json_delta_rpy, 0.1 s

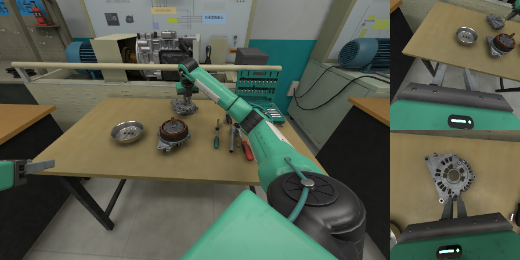R 713 -528 104, 32 -18 -93, -48 -88 1, 10. L 551 72 198, 59 -49 -64, -65 -76 -1, 44. Camera 119 -59 488, 59 -53 -62, -67 -75 0

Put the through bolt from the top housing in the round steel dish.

{"right": {"position": {"x": 0.0, "y": 0.0, "z": 3.0}, "grip": 0.08}}
